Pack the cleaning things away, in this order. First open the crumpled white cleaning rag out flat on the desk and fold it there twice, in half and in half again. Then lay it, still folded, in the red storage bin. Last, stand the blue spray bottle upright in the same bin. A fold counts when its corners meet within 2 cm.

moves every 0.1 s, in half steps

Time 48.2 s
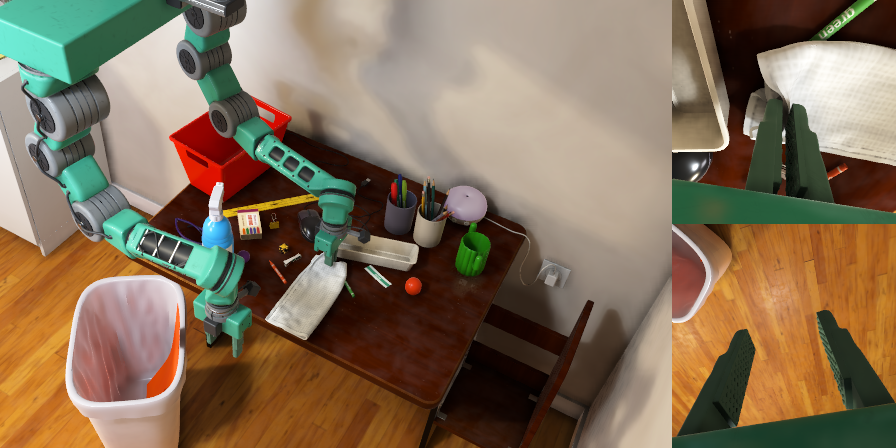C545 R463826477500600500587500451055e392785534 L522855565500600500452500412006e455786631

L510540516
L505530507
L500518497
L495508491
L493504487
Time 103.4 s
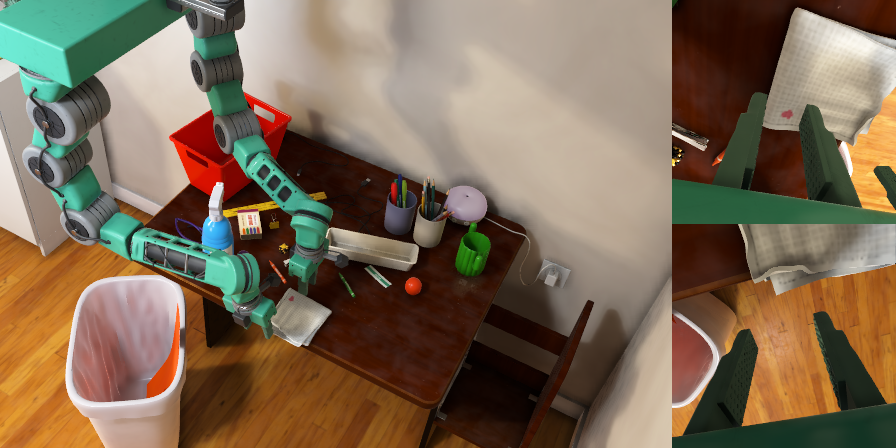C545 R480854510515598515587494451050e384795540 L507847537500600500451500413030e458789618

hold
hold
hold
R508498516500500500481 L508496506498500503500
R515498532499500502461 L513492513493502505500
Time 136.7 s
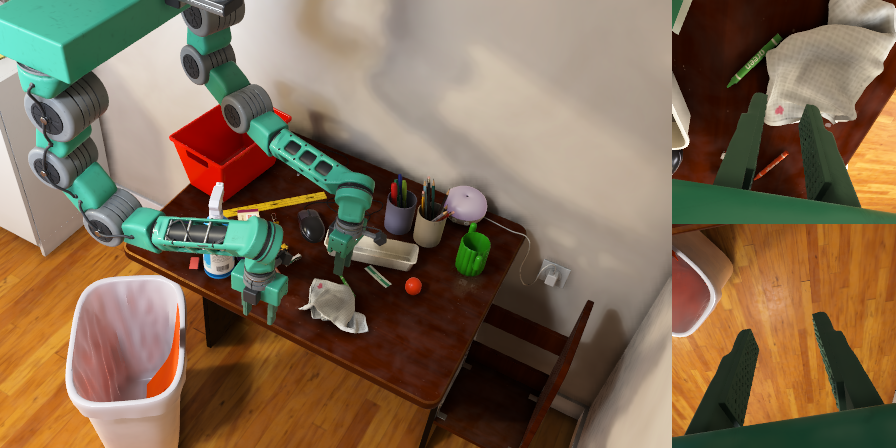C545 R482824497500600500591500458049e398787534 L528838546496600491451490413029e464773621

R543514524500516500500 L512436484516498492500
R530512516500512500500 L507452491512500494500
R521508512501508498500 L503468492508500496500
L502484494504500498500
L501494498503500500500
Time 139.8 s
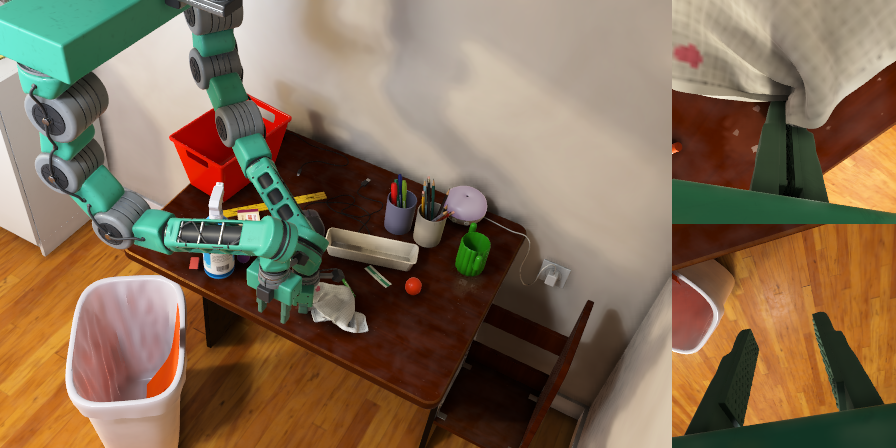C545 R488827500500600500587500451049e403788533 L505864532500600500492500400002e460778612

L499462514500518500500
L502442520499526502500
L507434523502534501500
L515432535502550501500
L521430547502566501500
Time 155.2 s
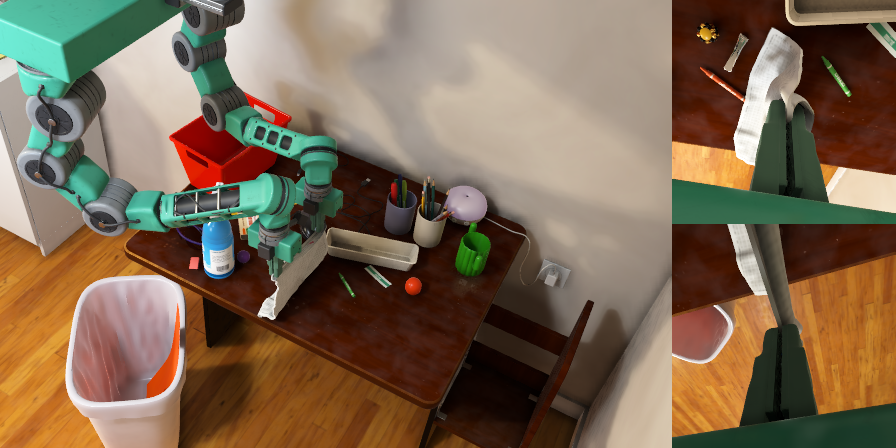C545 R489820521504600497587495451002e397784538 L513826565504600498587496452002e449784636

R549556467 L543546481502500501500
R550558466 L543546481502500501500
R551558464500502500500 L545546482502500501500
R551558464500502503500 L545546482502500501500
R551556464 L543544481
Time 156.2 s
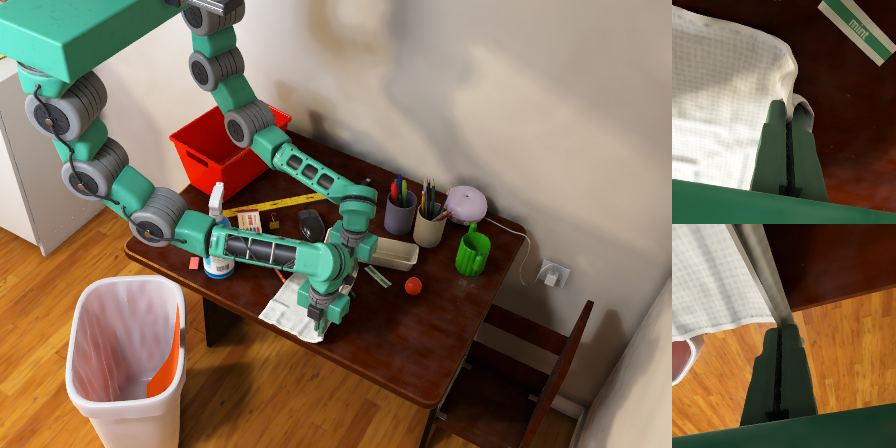C545 R517850505500600500587500451002e424781530 L535850553500600500587500452002e466783620

R545548466497502500500 L545544482
R543544468 L547542483
R541538468e552472480 L544538484
R536534470 L542532485
R528526474 L536526487
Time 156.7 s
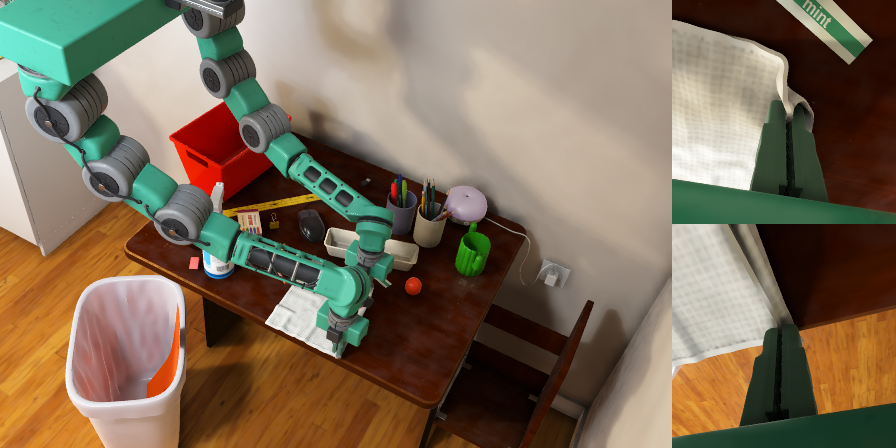C545 R528861499500600499587500451002e439773525 L545859547500600500587500451002e476780611

R526516477 L532518492
R514510483 L520512498
hold
hold
hold
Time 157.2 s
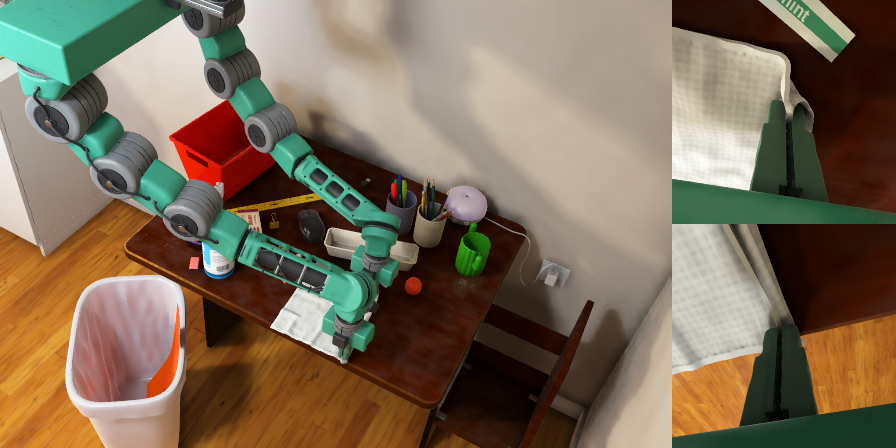C545 R530862497500600499587500451002e444768523 L548861545501600500587499452002e480777608

hold
R500500500500500500500 L500500500500500500500
hold
hold
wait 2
R500500500500500500500 L500500500
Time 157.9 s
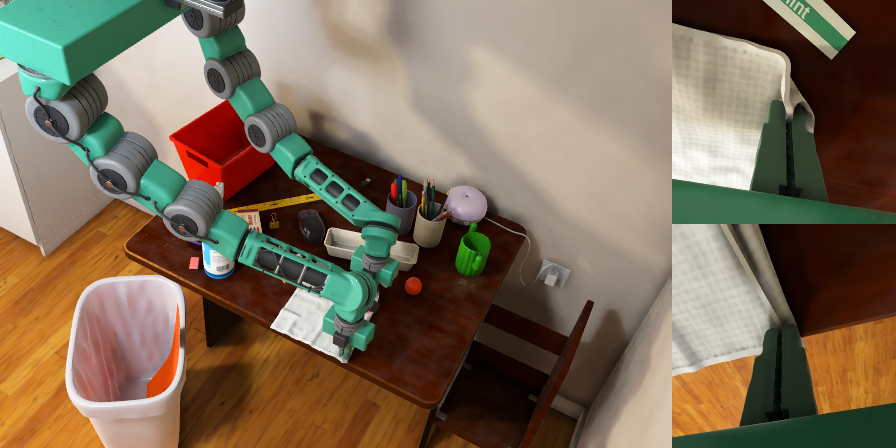C545 R531862498500600500587500451002e444768523 L548861545500600499588499452002e480777608

hold
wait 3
R500500500 L500500500
hold
hold
hold
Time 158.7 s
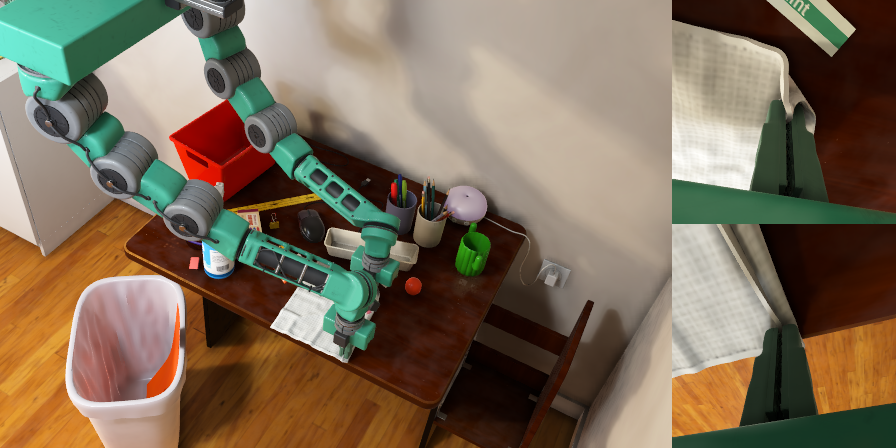C545 R531862498500600500587499451002e444768523 L548861545501600500587499452002e480777608

R498500499500500500520 L500500500500500500520
hold
hold
hold
L500500503
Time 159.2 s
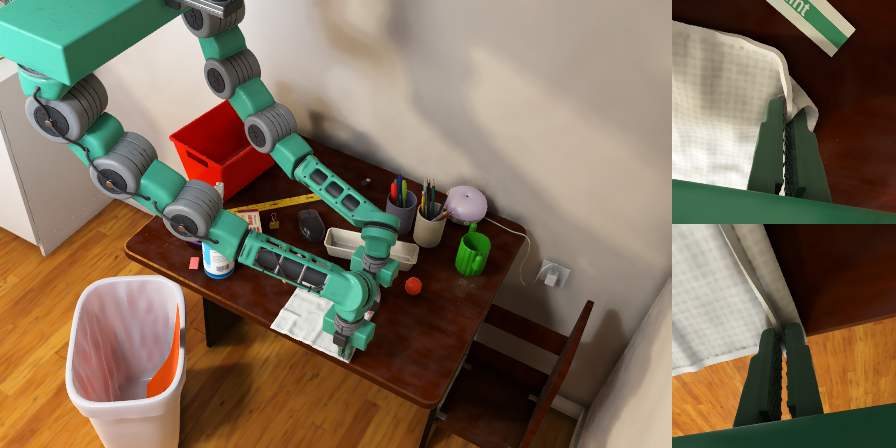C545 R531862498501600500587499451007e444769523 L548861545501600500587499452005e480777608

hold
L500500500
hold
hold
R498488496499500502500 L502488504502500501500
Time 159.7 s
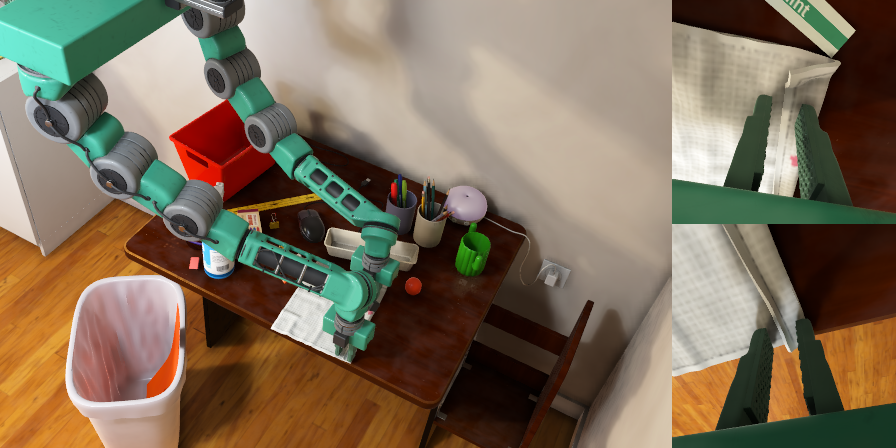C545 R531862498501600500587499451022e444768523 L548861545501600500588499452022e480777608

R496468489 L504470511
R492448488 L506448515
R482434493499500502503 L503434518501500498503
R470426499 L503426525
R463418499 L504422534502500501500
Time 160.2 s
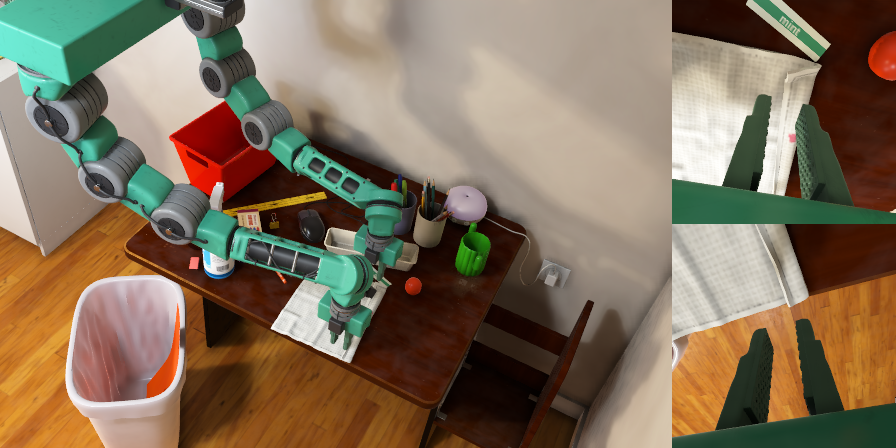C545 R526845496500600498587499451023e437773524 L549845550501600500588499452025e478778612

R457416496 L506418538
R455416495502500501500 L506416538
R460422496 L505424535
R464434497 L503436531502502501500
R471448498 L504450524
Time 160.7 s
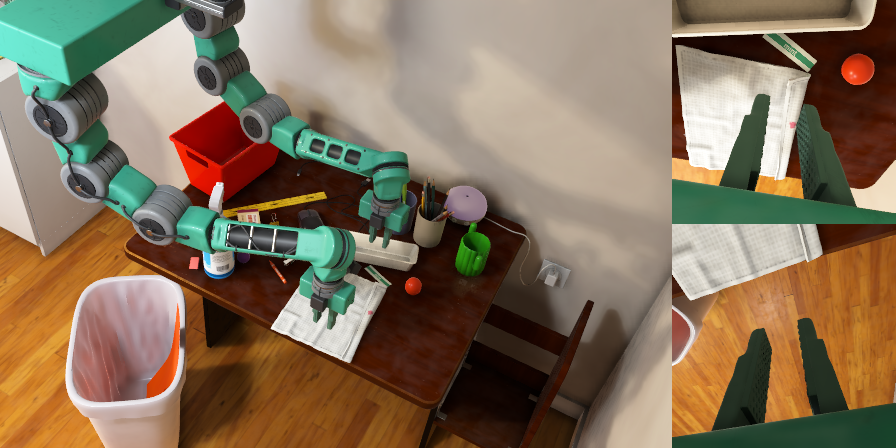C545 R516827495500600499587499451025e427776526 L550827558501600500587500451025e476776616

R480464499 L502464517
R490480500 L501480508
hold
hold
R508520506500498500497 L497520495500498500497
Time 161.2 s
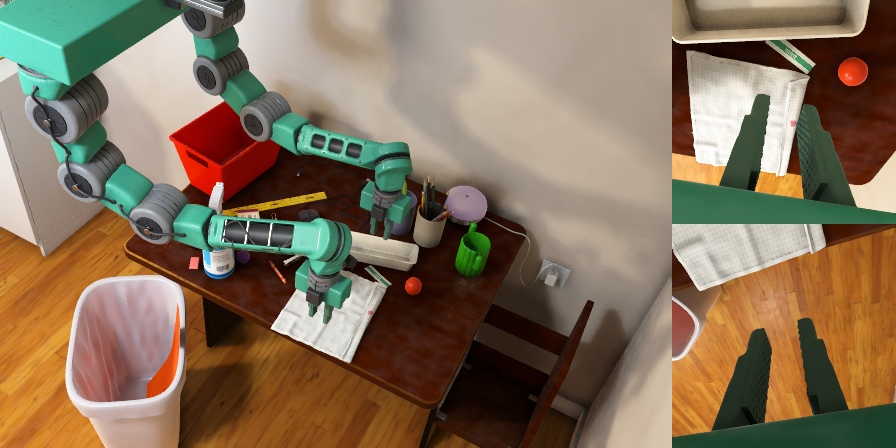C545 R514822495500600499587500451025e426775526 L550822561500600501587500451025e477775617

R516542512501496498492 L493540489500498500491
R525564520500496497500 L488564486498496499500
R535578523500494497486 L488578480497494498485
R537588527500494497500 L485588478497494498500
R540592527498494496497 L484590475497494498487
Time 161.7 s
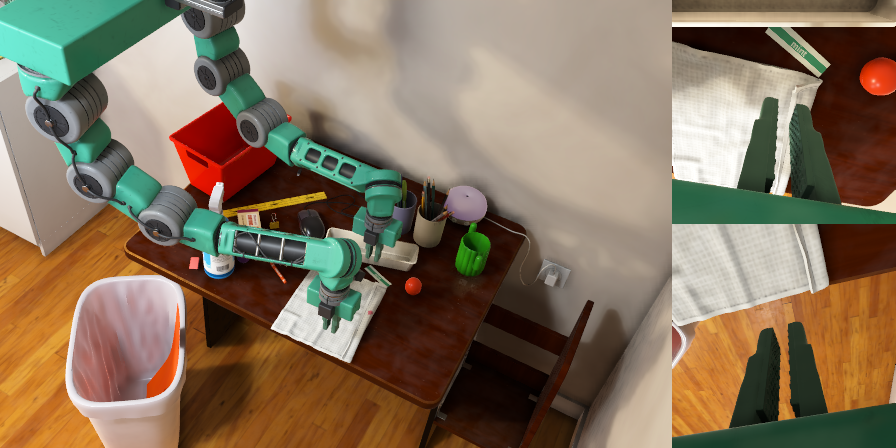C545 R521839500501600499589499455010e430777527 L548839556501600500589499455012e474780617

R537588524498494496500 L485588478
R529584521 L489584481498496499500
R520570513500498497500 L494570488
R511556506 L497556495
R503546502 L498546499498500499500
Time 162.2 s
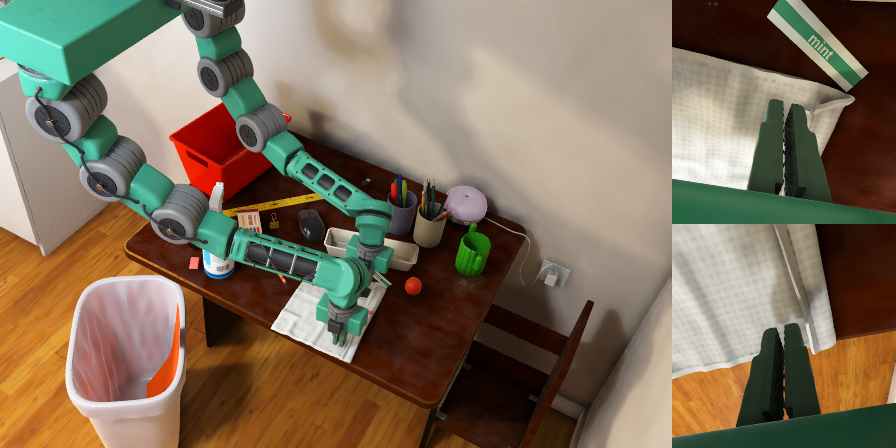C545 R527859505502600499590498458005e436776527 L545859552502600499590498457005e474783615

R500536500500500497508 L501536498498500499511
R504518498 L505518497
R508504496501500498516 L509502495498500499523
R509496495 L514496496
R509496495500500500524 L514494496500500500531
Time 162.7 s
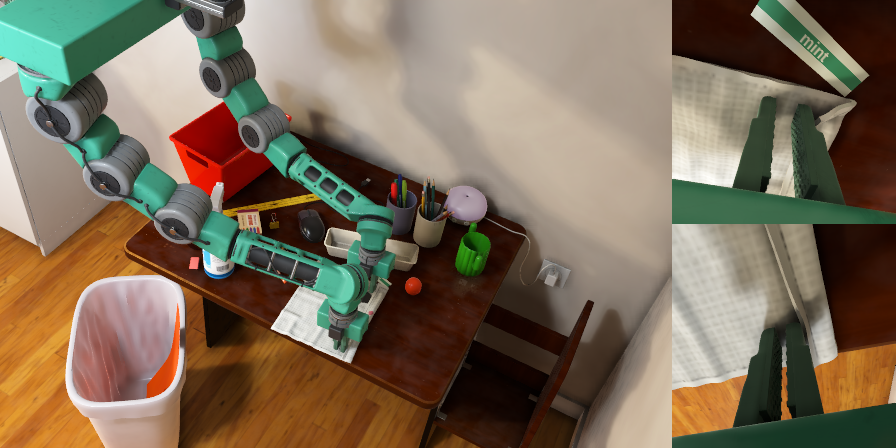C545 R529863504503600499590497458007e438775527 L547863551503600498590497457016e475782614

R509494495 L511494496
R508494496500500500523 L511494496500500500527
R505498497 L511496496
R508498496500500500513 L512498494500500500521
R508498496 L511500496
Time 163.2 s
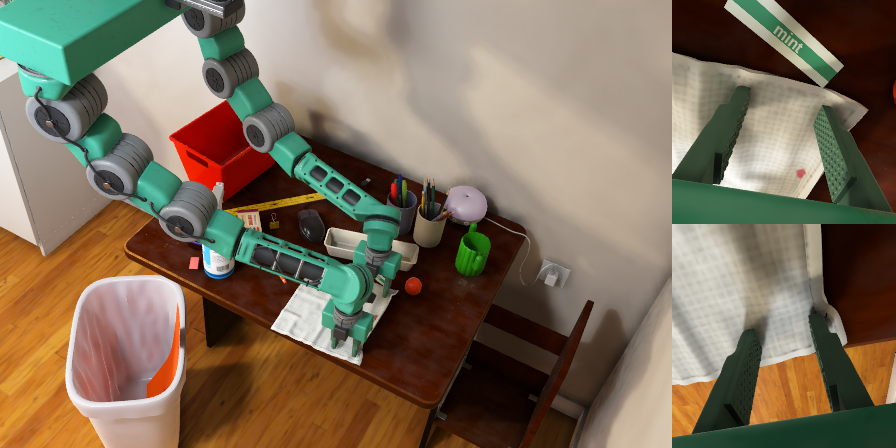C545 R531862503503600499591497458042e441772526 L550861550502600498590497457057e479780612

R508498496500500500512 L509500495500500500517
R507498495 L509500495
R507500495 L511500496
hold
R502500501
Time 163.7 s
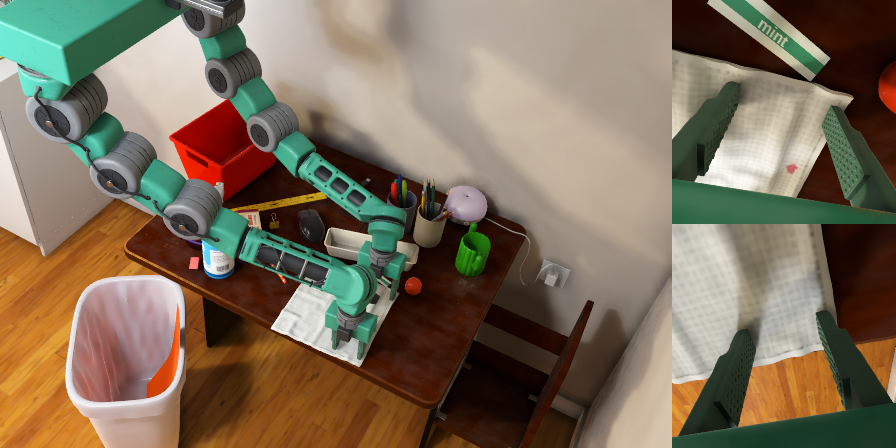C545 R533861502503600499590497458054e444770525 L553860549502600499590498457074e481778610

hold
hold
R501484498498500499497 L503488500501500498497
R505470497498500499490 L508472496501500498490
R516466490498500496485 L526468487498500499490
R527472483497502495478 L542476482500500500460
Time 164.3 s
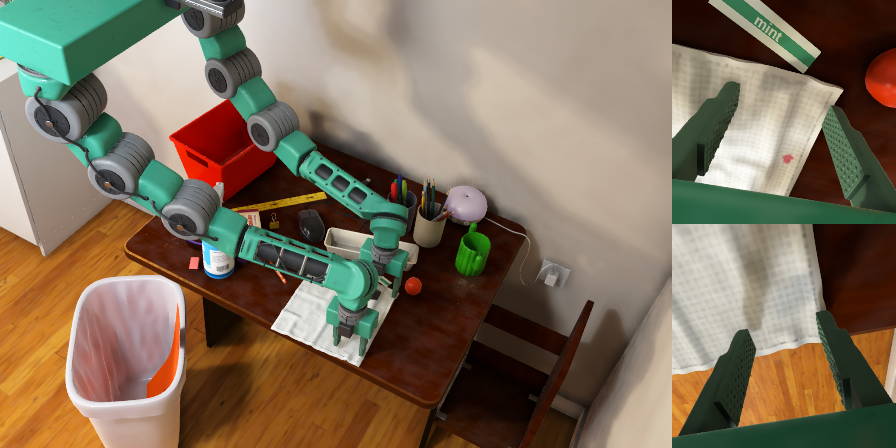C545 R534857501504600498590495458054e443770525 L555856548502600499590497457073e483776609

R528480481 L544484484500500500460
R520486488498500496500 L531488487500502500466
R509494495500500497500 L512496494
hold
R500500500 L499502502
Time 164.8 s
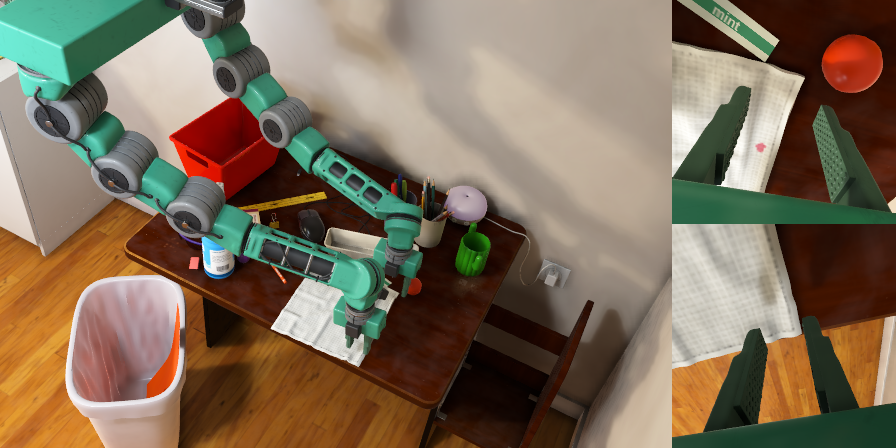C545 R538854498507600497590492457032e446767524 L561854545502600499590498456056e489769605

R500498500
hold
hold
hold
R481502511499500502497 L479500507500500500497
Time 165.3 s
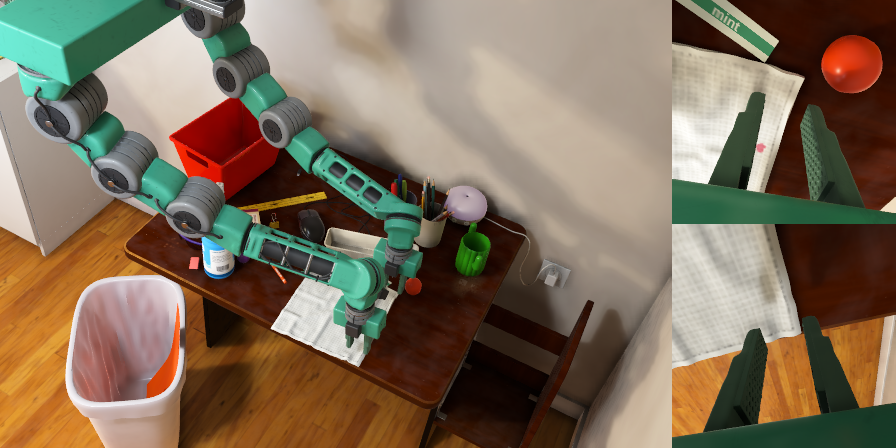C545 R538853498507600497590492457032e445767524 L561854545502600499590497457032e489770605

R460502524500500503493 L454502512502500501493
R432506543502502504500 L423506523
R420504549502502504488 L409504527500500503488
R412502555502500504500 L402502530
R410504559503500505486 L397502530502500501486
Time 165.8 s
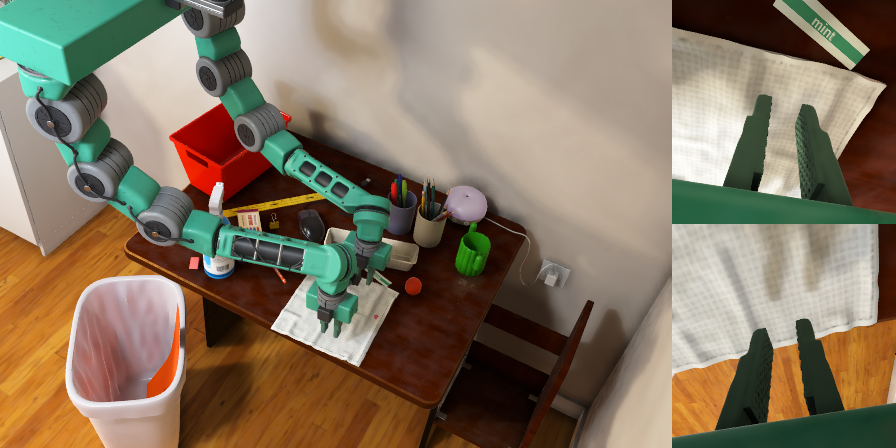C545 R520854510504600498590495456018e427781531 L540854551501600499590498456018e473783615

R408504557503500505500 L397502530502500501500
R410504556503500505497 L398504529500500503496
R420514552503500505500 L409512527
R435524543502502504500 L426522523
R459534526 L456534514502500501500
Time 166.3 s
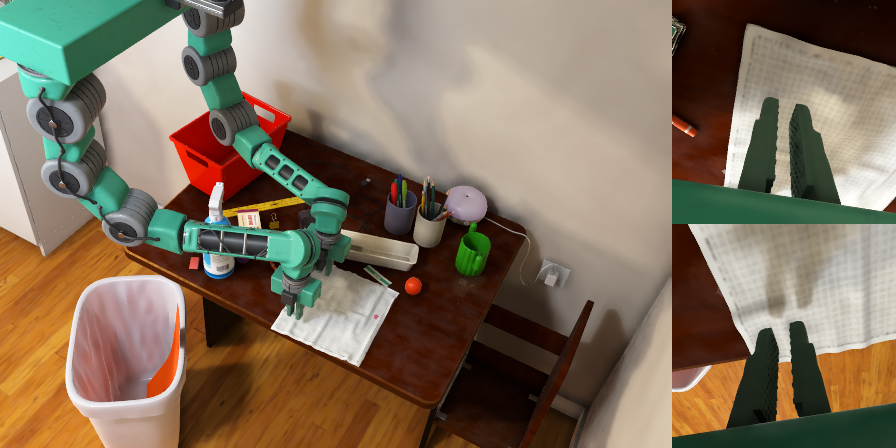C545 R499858523501600500589499455013e407790537 L517857559500600500590499456012e455790629

R480538512 L479540507
R491530505 L492530504502502501500
R487520507500502500500 L491520505500504500500
R481510511500504500500 L485510509500504500500
R479504514502506501500 L483504512500506500500
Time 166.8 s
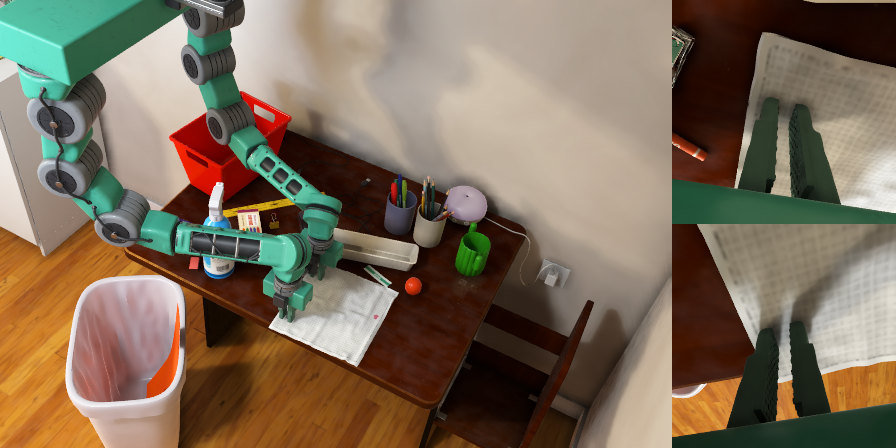C545 R495863526500600500589500453013e402792538 L513863560500600500589500454012e453792632

R479502514502506501500 L486502512500506500500
R478502511500504500500 L488502508500504500500
L491500505
hold
hold
R499502502
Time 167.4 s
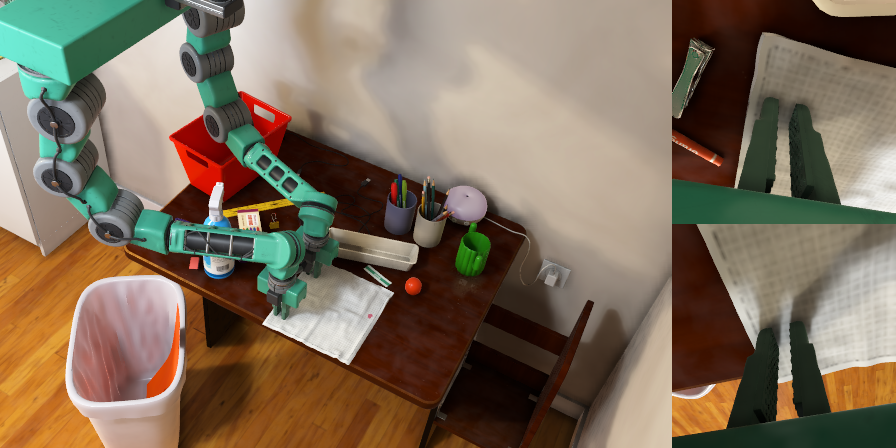C545 R492863527500600500587500451013e398792539 L511863562500600500588500452012e450792634

R499498502 L502498501
R501480498 L503480500
R508460496 L508460496500502500503
R529452482 L530454488500502500503
R549460467500500500504 L553460481499500502505
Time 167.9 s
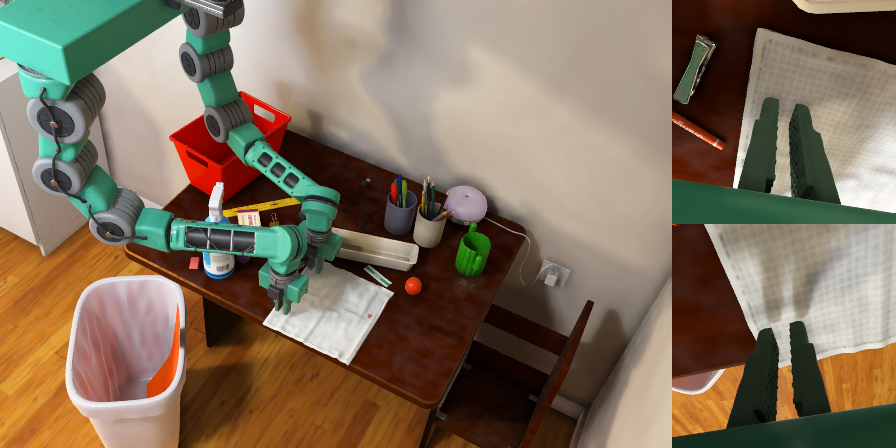C545 R494857526500600500587500451013e400791538 L513857561500600500587500451012e452791632

R570476454498500499500 L579474471
R582490445498500499507 L591492465
R585500442500500497500 L594502465
R587500442500500497509 L599500466500498500505
R587502442498498496500 L599500466
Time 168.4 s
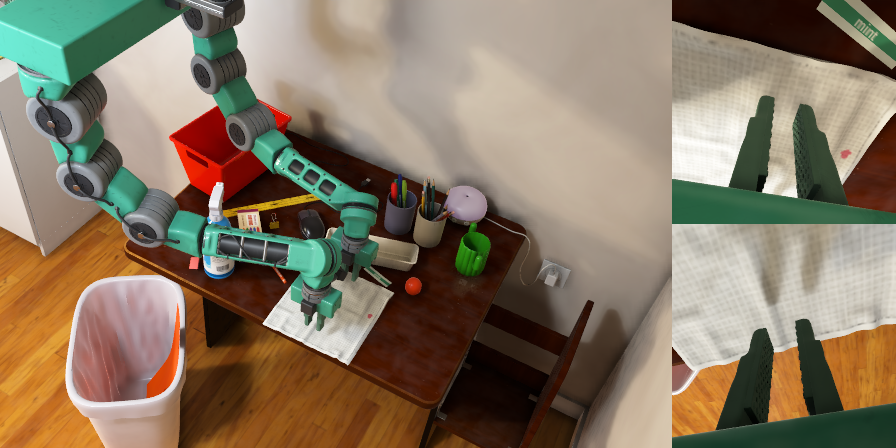C545 R512854514501600500587499451022e421785532 L534854553499600500587501451018e469785618

R587500442 L597500468500498497503
R580504444 L590504467
R574510452500500497500e587426467 L583512469e580424444
R552524467e567432474 L559524478500500500500
R527536483500500497503 L530536488
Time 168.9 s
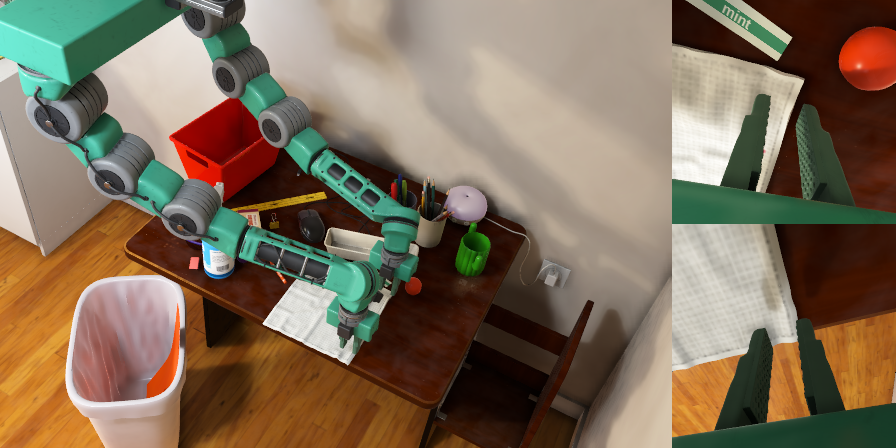C545 R535856499503600499588497452023e444767524 L560856544499600500588501452024e490768603

R505544497 L504544498
R500538500500500497492 L497538500498500499490
R502524501 L501524498
R500514500498500499478 L500514500498500499476
R496514502
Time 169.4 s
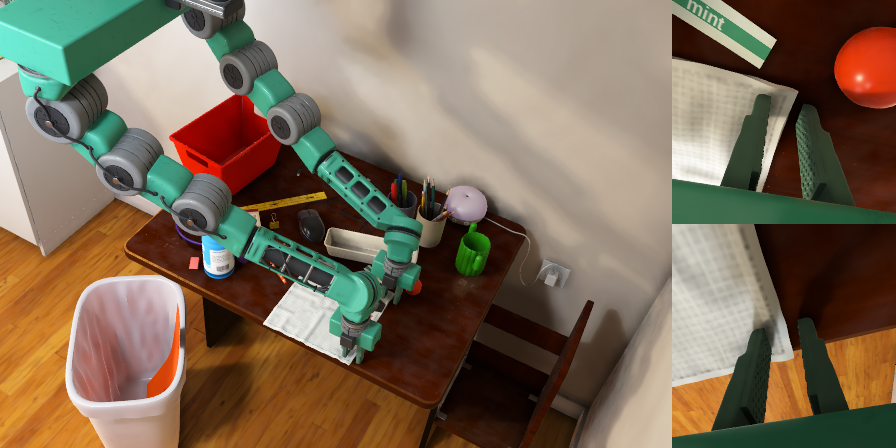C545 R536863498504600499588496452025e449763522 L561863544500600500588500452024e494763600

R495516503 L493516505
hold
R496512502
L496510502
Le504490495
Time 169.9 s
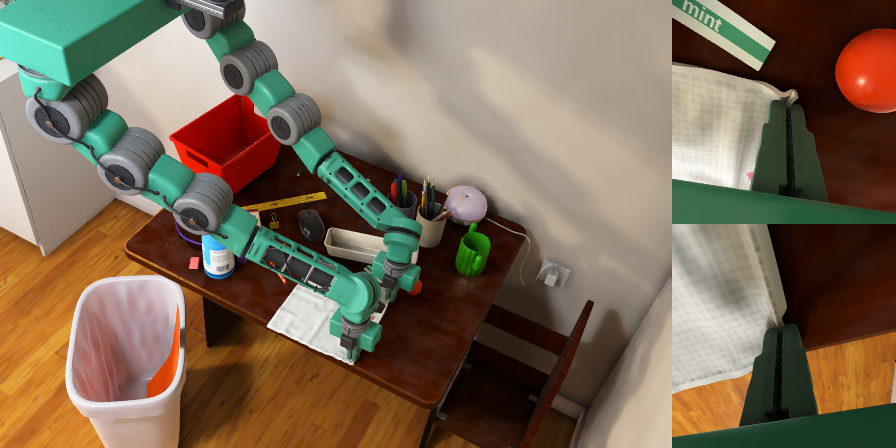C545 R536864498504600498588495452002e450762522 L561864544500600499588500452002e494763600

hold
hold
hold
R489490504502500504500 L491490505
R484468508502500507500 L487468507
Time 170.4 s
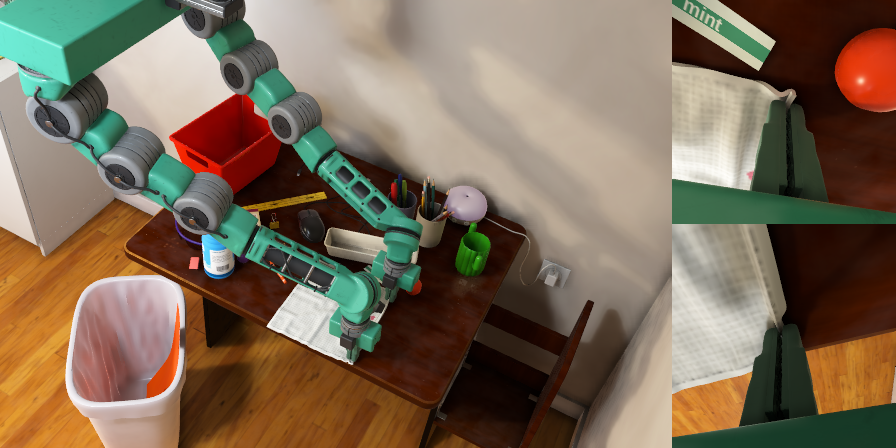C545 R535863498503600499588497452002e449763522 L561863544500600500588500452002e493764600

R477450513e455548515 L477450513498502499500e450558537
R469442516e437566521 L469442516498502496500e441566545
R456442524498502499500 L456442524498500496500
R448444527498502496500 L448444527499500494500
R441454532497500495500 L442452531498500493500
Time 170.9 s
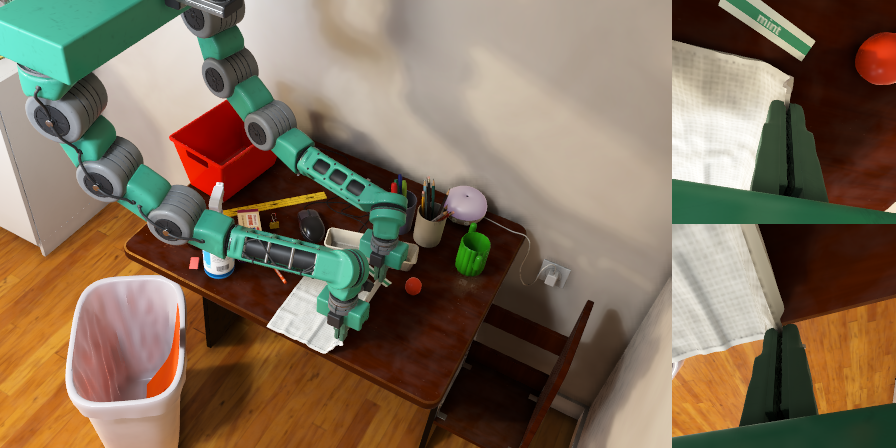C545 R528850502503600498587496451002e432778528 L553850548503600498588496452002e478779612

R435468533495500493500 L436468536496500492500
R430488536495500493500 L430488539496500492500
R429502538496500492500 L429504538496500492500
R431518535496500492500 L432516538496500492500
R435528533496500492500 L437526534496500492500
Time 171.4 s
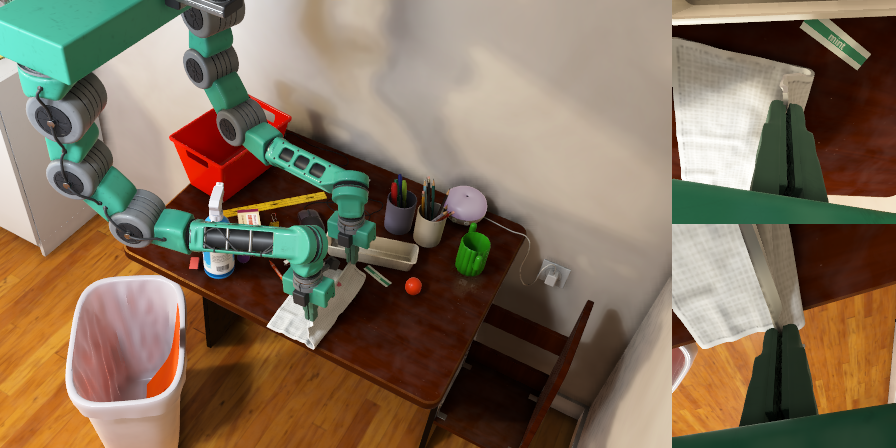C545 R508846512511599494587487452002e409789535 L534846558511599493587487452002e458788628

R445534530495500493500 L445534530497500495500
R452536525495500493500 L450538527497500495500
R456538524497500495500 L456538524497500495500
R458538520498500496500 L460538522497500495500
R465536518 L465536518498500496500
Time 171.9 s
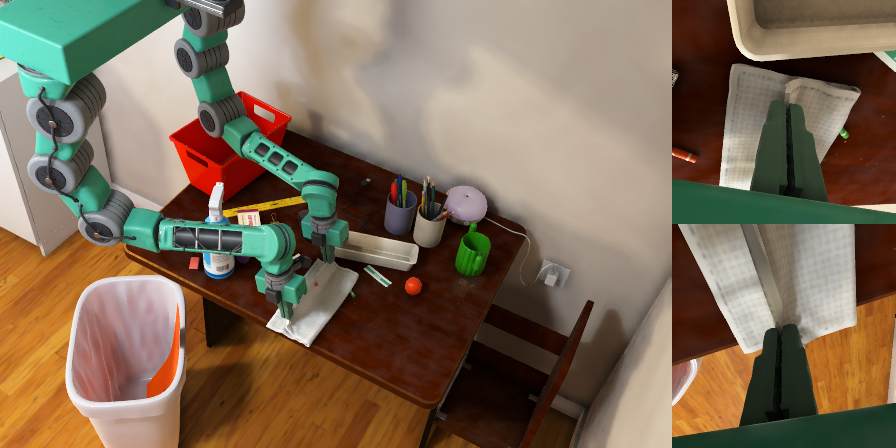C545 R495855519517598491586481452002e391793539 L521855565516598490586481453002e445792640

R472530516500500497500 L472530516500500497500
R477526513 L477526513
R480524509 L481522511
R489512504 L489514507
R497504500
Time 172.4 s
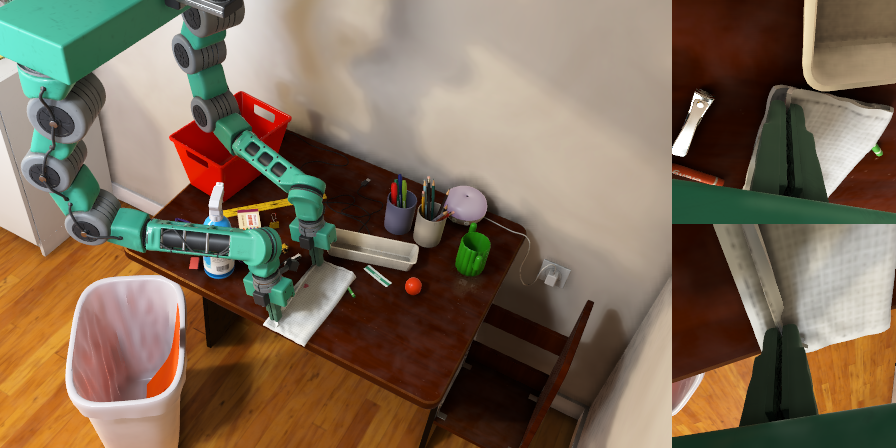C545 R490861522518598490586480452002e385794540 L515861569517598490586480453002e441793645

hold
hold
R489500504 L497500500
R482500506498500499511 L496498502500500500511
R482500506 L492498504
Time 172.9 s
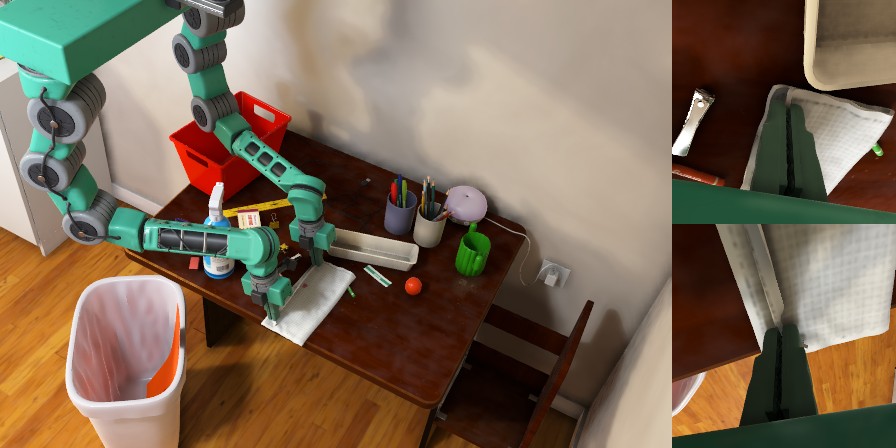C545 R488861523518598490586480452002e383794541 L515861569518598490586480453002e441793645

R489500507 L493498505
hold
R499496502 L499496502
R497482500 L497484500
R497468500502500501500 L497470500
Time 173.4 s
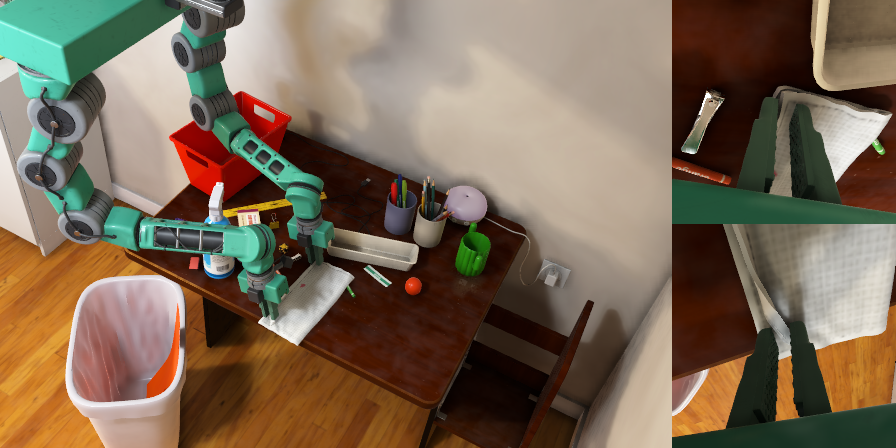C545 R486860524518598490585479452013e381794541 L513860570517598490586480453013e440793647

R509462495504500508497 L505462494503500505500
R522466485506500515500 L516466490507500513497
R537472476511500519500 L531470481511500519500
R538482474511500522496 L532482479512502520500
R531488481509500517500 L523490480509502517500
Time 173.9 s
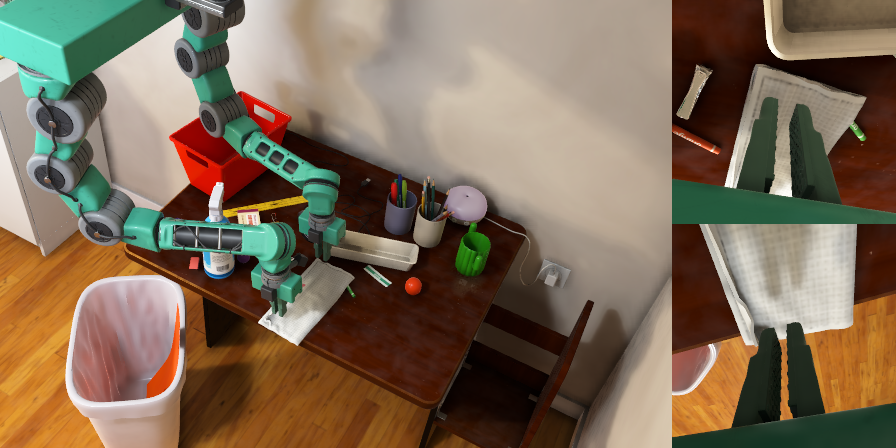C545 R492852520506600497587493452008e395792538 L518852566506600497587493451012e449791637

R520492488506500512500 L517492488507500511500
R507498495 L505496497505500507500
R502500497502500501500
R500500500
hold
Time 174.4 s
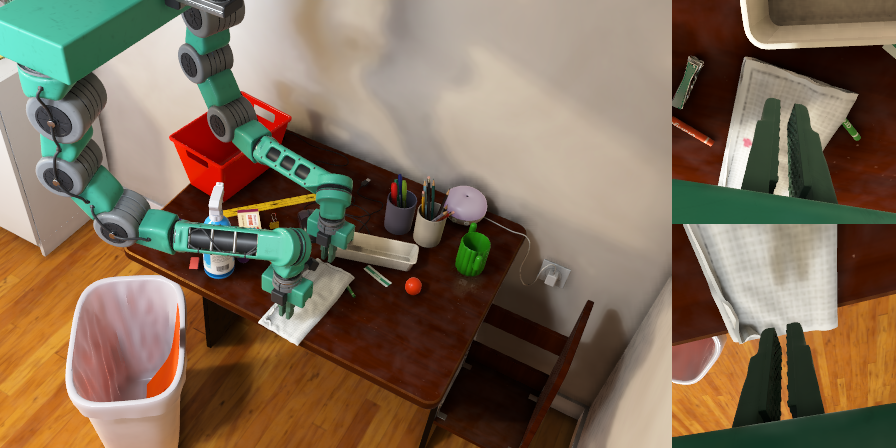C545 R495851518500600500587500452008e402790537 L520851565500600500587500451009e453790632

L501500498
hold
hold
hold
R497506508500480503500 L500500500500504500500
R494512513500460503503 L502498501500510500500
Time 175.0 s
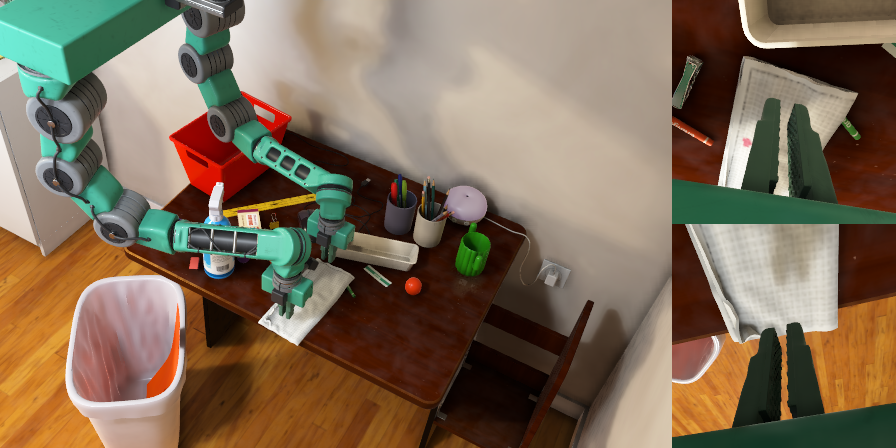C545 R495851518500600500590500456008e402790537 L520851565500600500587500450009e454790632

R495514516500450503503 L502498501500518500500
R493514515500448503503 L502496501500526500503
R496514515500450503503 L502496501500536500500
R496516515500452503503 L502494501500542500505
R496526512500460503496 L503494502500550500500
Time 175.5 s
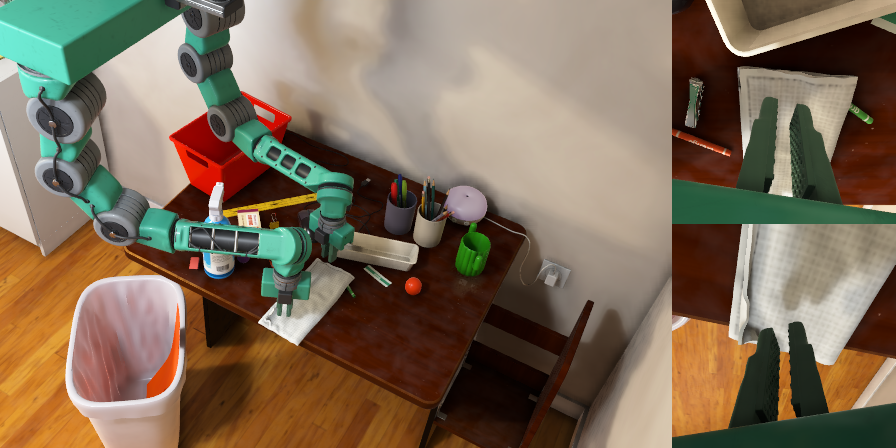C545 R493855522497600500600503496011e402790538 L521850565500600500573500432013e454789632

R495538509500470503500 L503492502500556500500
R496540505502484501500 L503492502500560500503
R499532502500494500510 L503492502500562500505
R496518499500500500503 L504492501500564500500
R493502499501500498515 L503492502500562500503
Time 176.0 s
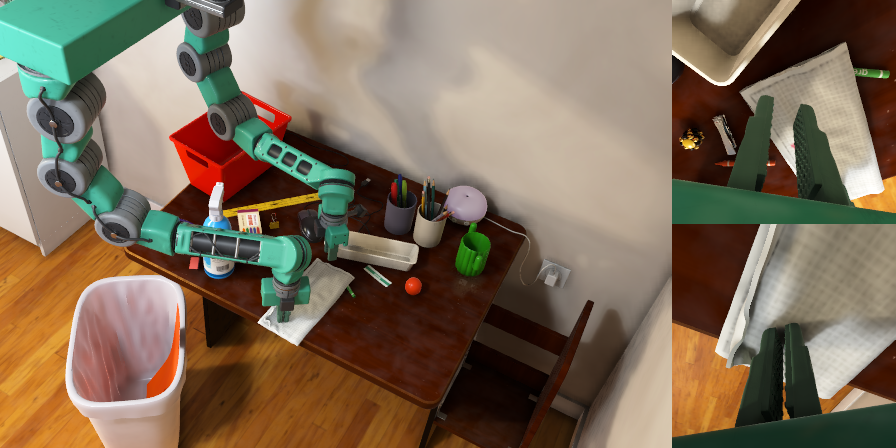C545 R493863524496600499599504515004e402791538 L522848565501600500522500403019e454788632

R486496499 L503492502500562500500
R486494499500500500529 L503494502500558500500
R488494498 L503494502500552500500
R491496498500500500524 L504492501500548500503
R488496498 L502494501500540500500
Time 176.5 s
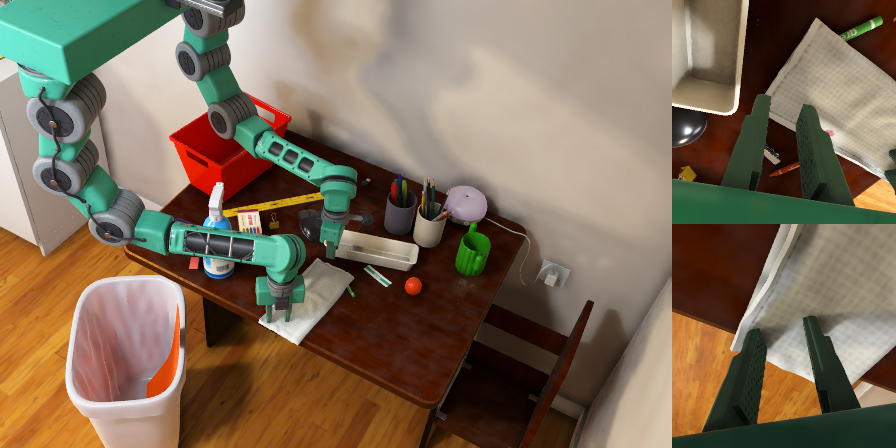C545 R489862523497600500599504515037e398791538 L522846566500600499471500404025e454787632

R487498497500500500517 L502498501500532500500
R487500497 L502498501500522500500
R488500498 L500498500500512500500
R493502499 L500498500500506500500
hold
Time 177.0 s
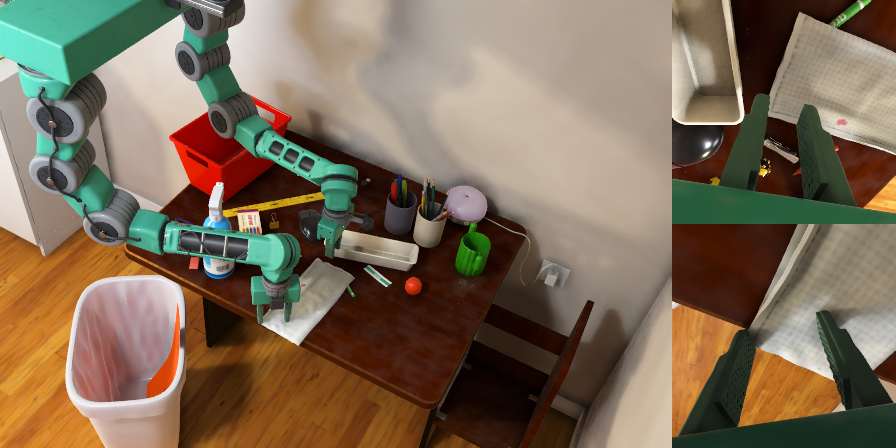C545 R487861523497600500599503515054e396792538 L523845566500600499454500411025e454786632

hold
R497478500 L500504500
R495454496499502502500 L500506500
R492436478500510500500 L497508500
R481434459500520500500e488484498 L500510500499502502500e499504502
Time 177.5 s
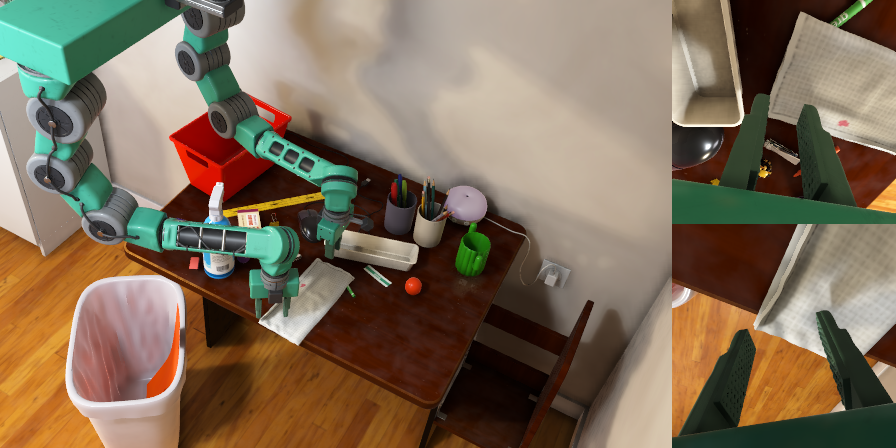C545 R486853521497600500599503512054e395791538 L523846566500600500454500411025e454787632

R469440439500528500500 L497510500
R460448428498534499500 L500510500499502502500
R457452422498538499500 L499512502497504500500
R457452422500538500500 L499510502496504502500
R460452422500536500500 L499510502
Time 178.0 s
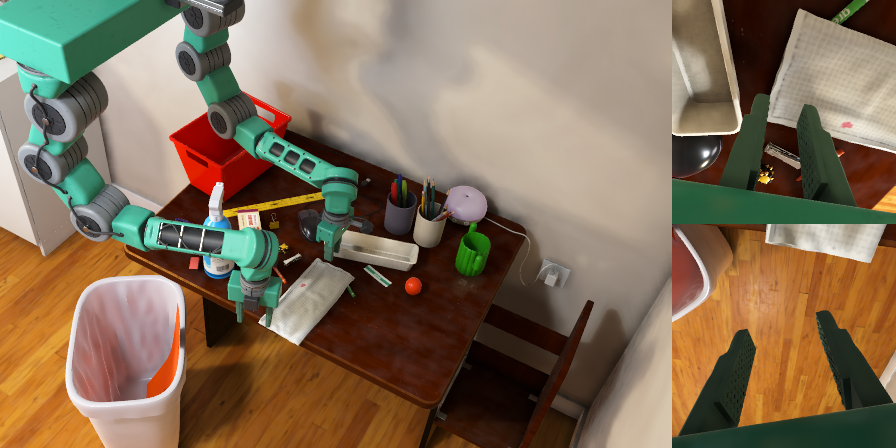C545 R477840505498600500599502485054e390788538 L522849566499600498452497412025e454787633

R460452422498536499500 L500508500499502502500
R460456425497536500500 L500508500499504502500
R464460433499532502500 L500508500496504502500
R474468449500524500500 L502508501
R483480466498516499500
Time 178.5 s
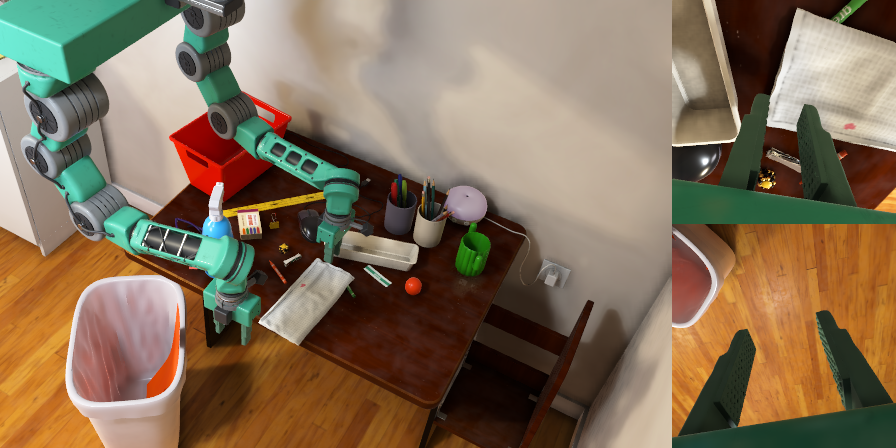C545 R466828485499600500589501454054e391786536 L522851567497600495450494414025e454788633

R491490483 L499502502
hold
R500500500
hold
L498504499
